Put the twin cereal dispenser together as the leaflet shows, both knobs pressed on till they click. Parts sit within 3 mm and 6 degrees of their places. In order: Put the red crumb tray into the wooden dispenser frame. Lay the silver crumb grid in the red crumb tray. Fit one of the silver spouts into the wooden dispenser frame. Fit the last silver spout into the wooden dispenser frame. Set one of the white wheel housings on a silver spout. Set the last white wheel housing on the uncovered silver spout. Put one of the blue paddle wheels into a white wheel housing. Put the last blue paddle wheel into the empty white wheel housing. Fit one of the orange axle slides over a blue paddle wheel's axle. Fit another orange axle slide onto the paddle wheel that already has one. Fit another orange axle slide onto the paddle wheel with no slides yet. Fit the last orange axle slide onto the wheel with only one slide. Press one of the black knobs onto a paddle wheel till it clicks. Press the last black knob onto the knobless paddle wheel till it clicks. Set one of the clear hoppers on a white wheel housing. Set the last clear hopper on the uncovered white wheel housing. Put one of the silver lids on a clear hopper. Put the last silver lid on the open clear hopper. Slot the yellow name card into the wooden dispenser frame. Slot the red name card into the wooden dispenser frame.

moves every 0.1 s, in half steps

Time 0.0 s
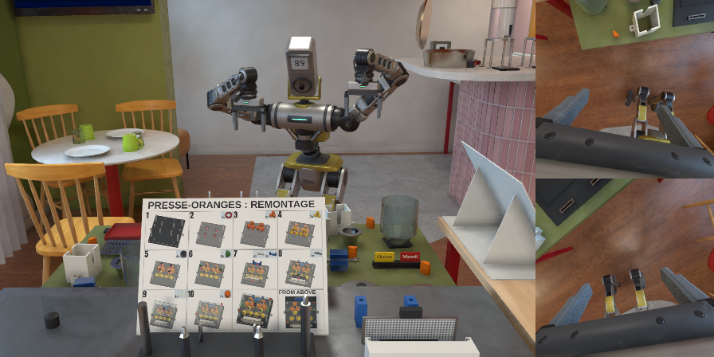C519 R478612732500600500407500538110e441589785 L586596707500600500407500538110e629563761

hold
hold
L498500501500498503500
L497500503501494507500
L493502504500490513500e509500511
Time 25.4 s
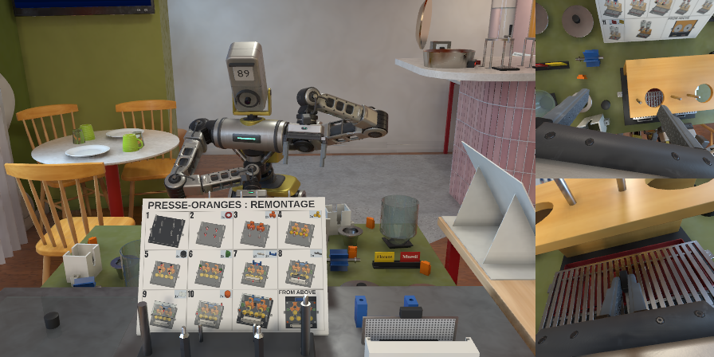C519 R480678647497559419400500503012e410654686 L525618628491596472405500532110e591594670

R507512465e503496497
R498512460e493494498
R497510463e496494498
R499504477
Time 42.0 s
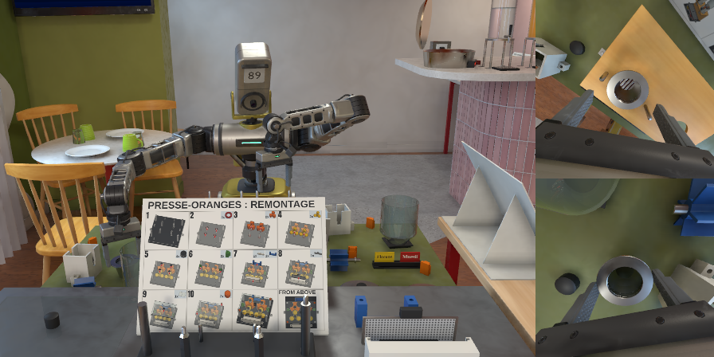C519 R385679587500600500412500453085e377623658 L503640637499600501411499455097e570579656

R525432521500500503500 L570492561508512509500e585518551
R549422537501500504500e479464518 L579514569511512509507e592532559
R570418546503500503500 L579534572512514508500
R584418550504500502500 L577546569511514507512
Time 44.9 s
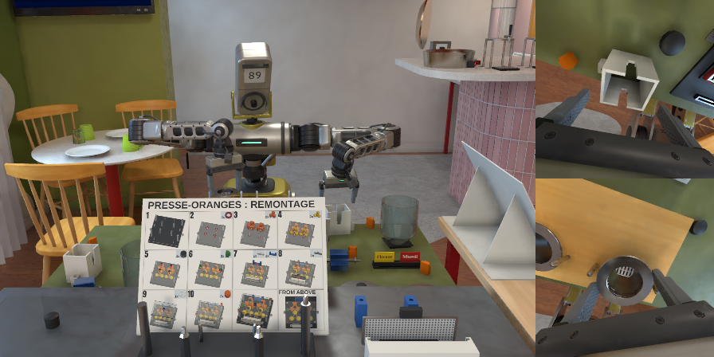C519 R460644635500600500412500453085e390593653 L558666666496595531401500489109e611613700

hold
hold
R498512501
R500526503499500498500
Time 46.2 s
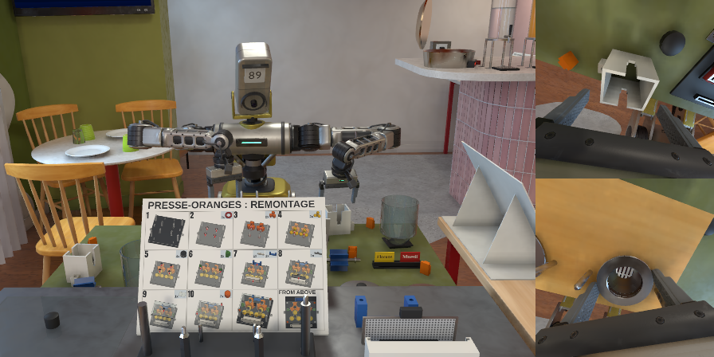C519 R460653636501600499412500453093e389597652 L558666666496595531401499489109e611613700

L500502500
hold
R500488500 L500514500
R500462503 L500536500
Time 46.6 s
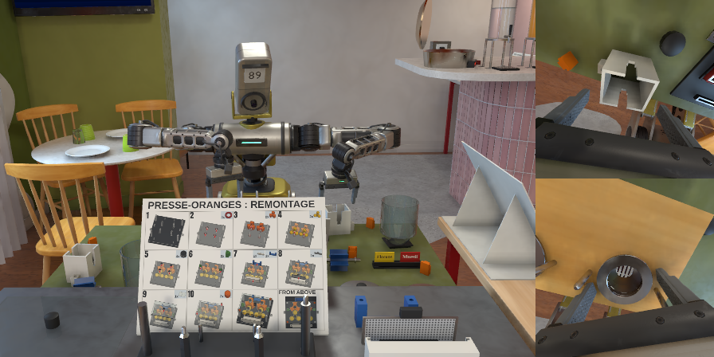C519 R460652636500600500412500453096e389597653 L558667665496595531401500489109e611614700

R501442502 L500552503
R500442500 L498556501
R500460500 L499542498
R500482500
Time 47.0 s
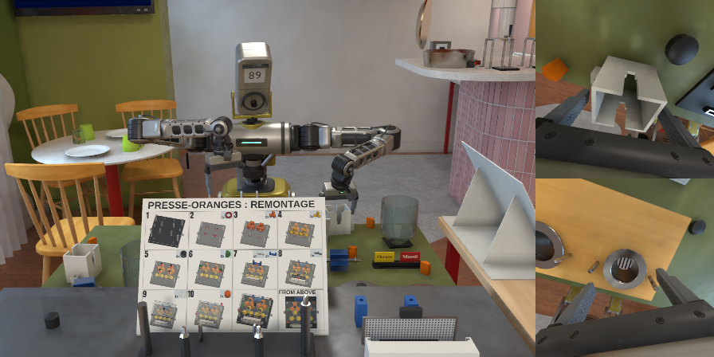C519 R460641636501600499412500453096e390592654 L558678666496595531401500489109e610615699

R498496501 L500504500
hold
L500500500500498500469
hold
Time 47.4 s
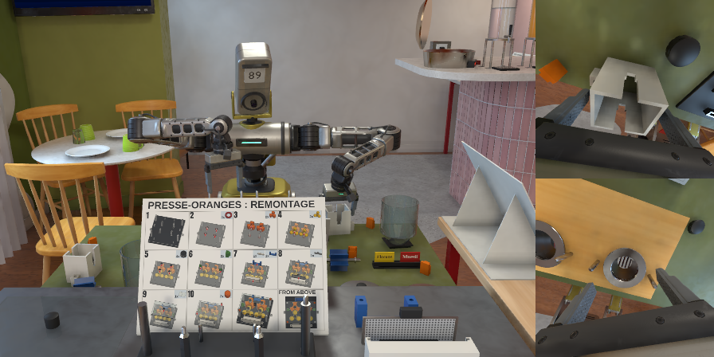C519 R460641636501600500412500453096e390592654 L558678666496595531401500488098e610615699

hold
hold
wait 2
R467492483497506497500 L500482500
R430488467495514494500 L500460500
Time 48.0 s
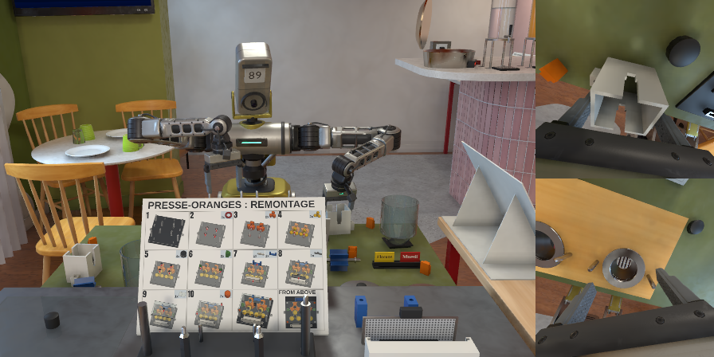C519 R457640635501600499411500454096e387593655 L558677666496595531401499488086e610615699

R403488454492518494500e426510552 L499428498499502498500
R394494449489520493500 L499402498502504499500
R389498447489520493500 L493384498502504499500
R389504447490520495504 L479380497500504500500
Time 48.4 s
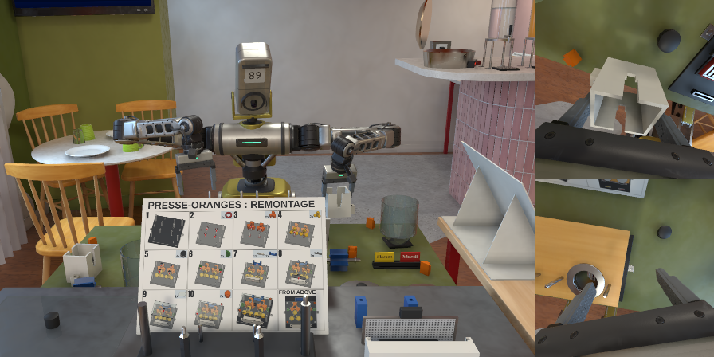C519 R436639625506599492406503467096e372597667 L557658665497595531401500490086e610612699

R390506444489520496500 L453392488500506500500e480434446
R388510442489520496500 L428406477502508499500e467418421
R384516443489518496500 L409424467502506499500e449412409
R384520446490518498500 L397440462501506502500e435418408
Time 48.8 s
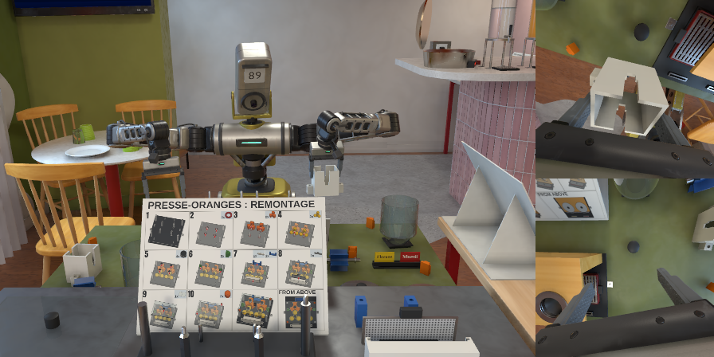C519 R412641613508598483402504480100e363602677 L544637661499595531400501494086e603597684

R385528451490518498500 L396446452500506503500e425424414
R385536453490518501500 L399446446498506501500
R386538455491518502503 L403446441498506501500
R389536455493518504500 L406448438500506500500
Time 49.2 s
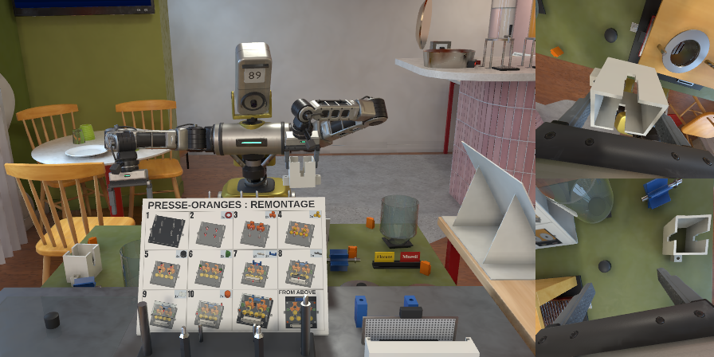C519 R387648603505597476400504493100e359607682 L522626650500595531400500499086e586582667

R389534452494516502500e500510497 L406462435500504500500
R392538453495516504495e507504486 L405484437498504501500
R399548455494516505500 L422512448498504501500
R407558458493516504500 L446530461500504500500e446506467
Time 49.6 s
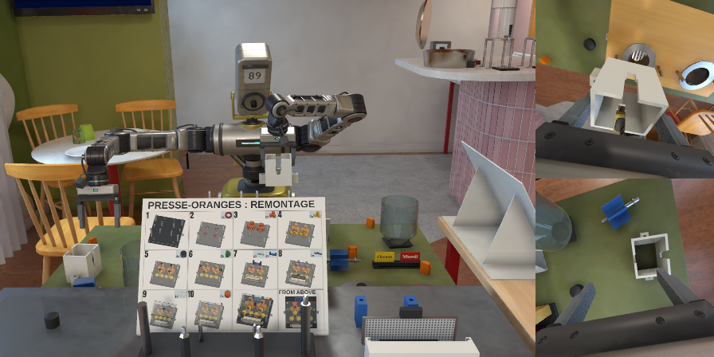C519 R364657593500596472400502505098e360610680 L503622638501595531400501503086e566578655

R425558467494512502500 L473526478e473504484
R447550477497510503500
R474528485
R494510492
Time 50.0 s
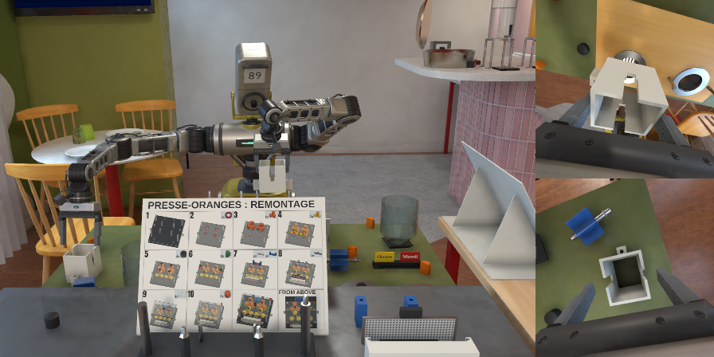C519 R351667588497596471401501512098e362613676 L500625636502595531400501503086e562578653

R503500497498500501500
R503500500
hold
L500500500
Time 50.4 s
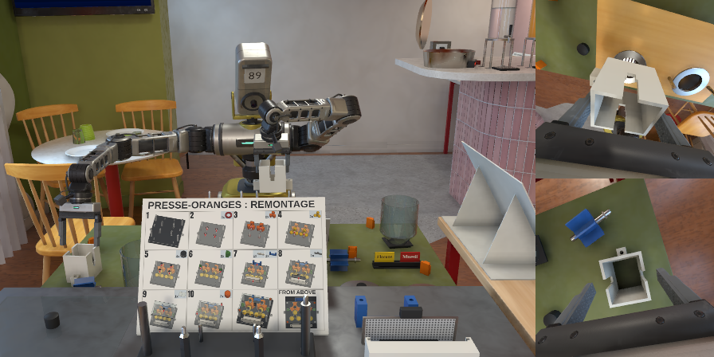C519 R351667588496595470401500512098e362613676 L500625636502595531400501503086e562578653

L500504500500500503500
L498508501
L500510500
L500510500
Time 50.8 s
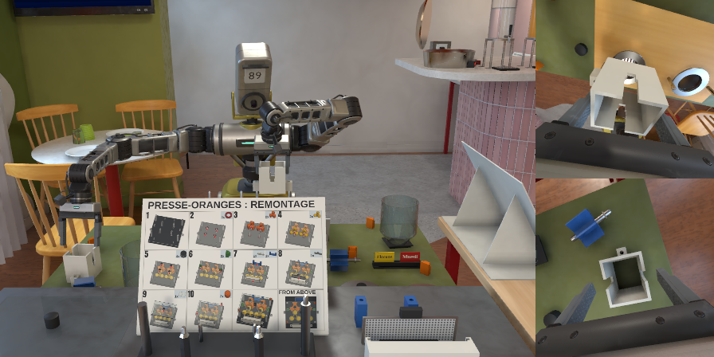C519 R351667588496595470401500512098e362613676 L500626636500595531400499503086e563579652

L500510500
L500510500
L499510498
L499510498
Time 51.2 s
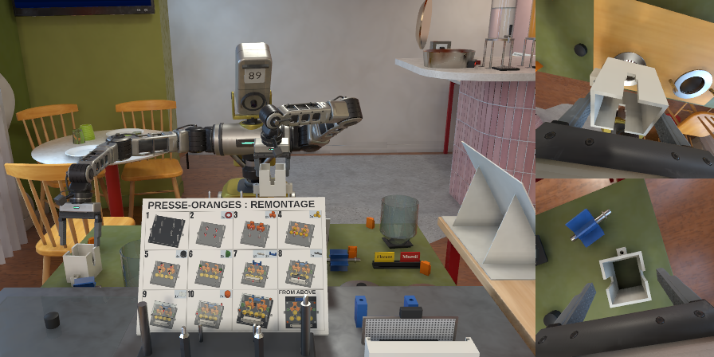C519 R351667588496595470401500512098e362613676 L500629636501595531400500503086e563580652

L499510498
L499510498
L499510498
L499510498
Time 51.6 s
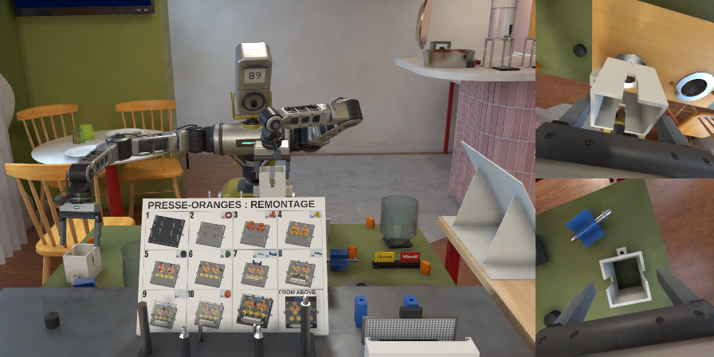C519 R351667588496595470401500512098e362613676 L500631636501595531400500503086e563581651

L499510498
L500510500
L500510500
L499510498
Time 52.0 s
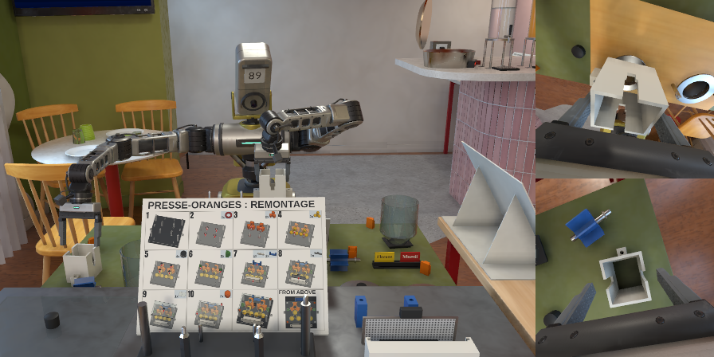C519 R351667588496595470401500512098e362613676 L500633636501595531400500503086e564582651

L499510498
L499510498
L499508498
L499508498
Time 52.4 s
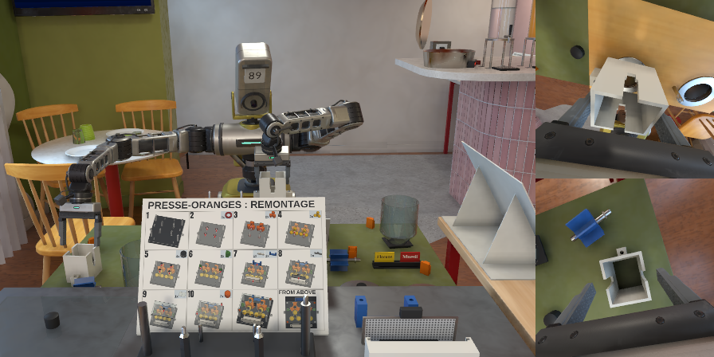C519 R351667588496595470401500512098e362613676 L500635636501595531400500503086e564583651

L499510498
L499510498
L499506498
hold
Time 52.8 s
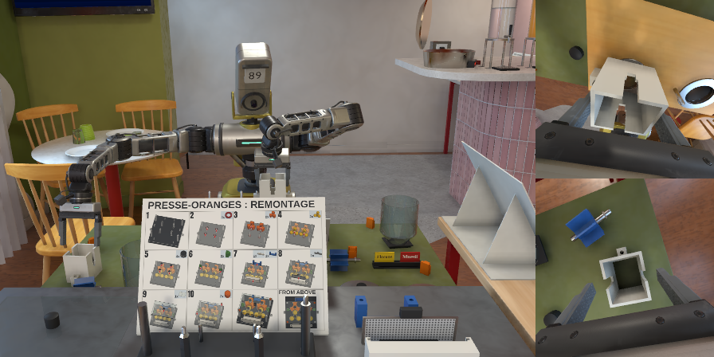C519 R351667588496595470401500512098e362613676 L500637636501595531400500503086e564584650

hold
L500500500500500500500
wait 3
L500502500500500500514
R500504500 L500498500500500500511
R500524500 L500480500
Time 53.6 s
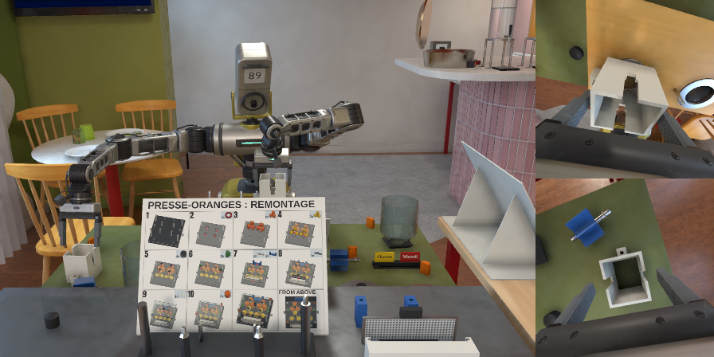C519 R351667588496595470401500512098e362613676 L500637636501595531400500503097e564584650

R500546500 L502458499
R500560500 L499452498
R500560500 L500458500
R501558502 L500476500
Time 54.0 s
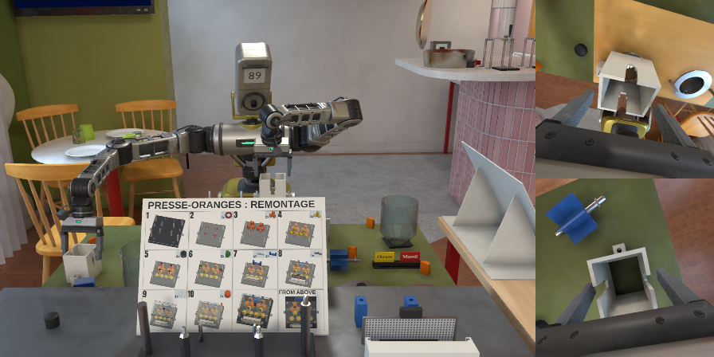C519 R351680588496595470401500512098e362617676 L500627636501595531400500503097e563581652

R501550502
R501532502
hold
R500500500
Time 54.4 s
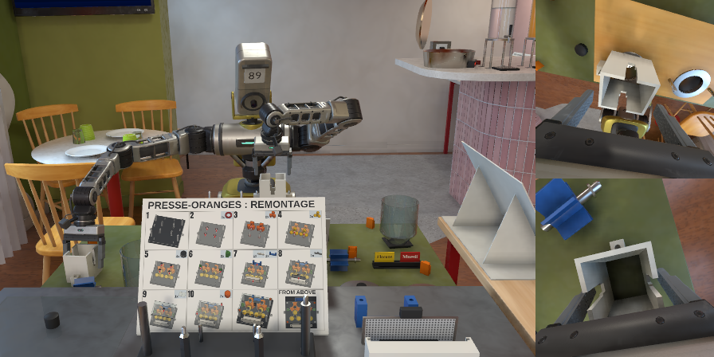C519 R352685588496595470401500512098e363620675 L500627635501595531400500503097e563580652

R499498498500500500466
hold
R500500500
hold
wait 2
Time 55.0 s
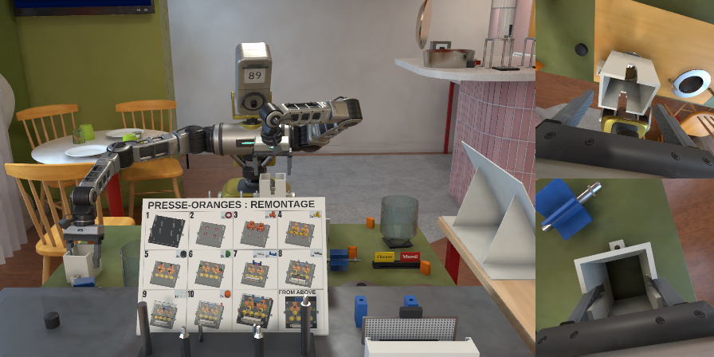C519 R352685588496595470401500512074e363620675 L500627636501595531400500503097e563580652

R500480500 L527482485499482498500
R507458499500496500500 L557468468497464497503
R531434500499484498500 L576474451497452497500e547494528
R559424502500468497500 L579496438499446498484e543504524
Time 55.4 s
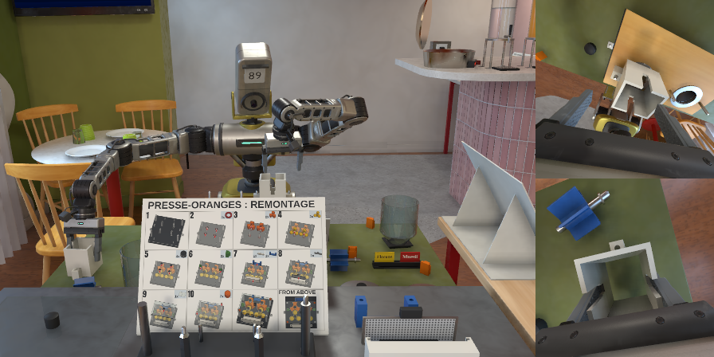C519 R354678588498595470400500507074e362617676 L510623629496595530402501481100e570580655

R582424507502458496500e496470511 L573522428499442498500
R598432514502454496500e496472508 L567546425499442498480
R606438523502452496500 L564566433497442497500
R608442532502452496500 L562576443496442498488
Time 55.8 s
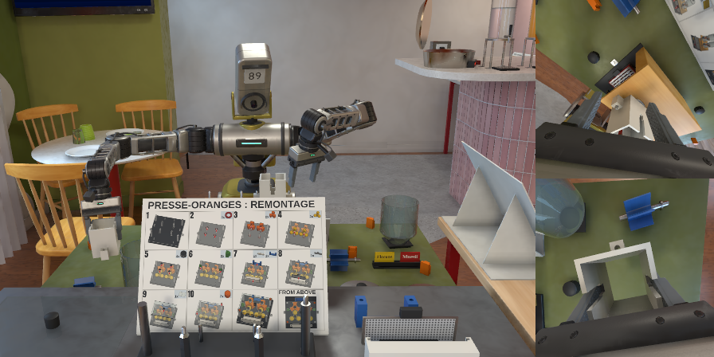C519 R374663591510595472403503475074e361612679 L524631614485596525419502442072e577585657

R602438537502454496500 L558584448497442500500
R596432542502454496500 L558586448497442500500
R590432547502454499500 L560586450496442498500e526532506
R589434553500456500500 L560586450496442498500e521528506
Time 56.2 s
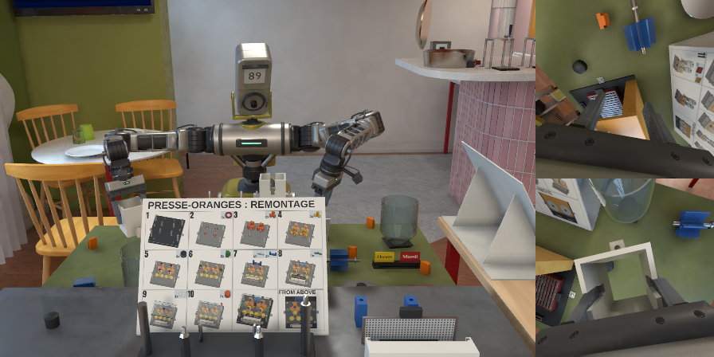C519 R394649600520595478417504444074e360609680 L537649603477596515450501413060e584593659

R591440554500456500500 L557590452497442500500
R595446553500458500500 L552594456499444498500
R601454554499458498500e511480485 L538582465497454497500
R602460555499460498500e514476483 L525564474497466497500
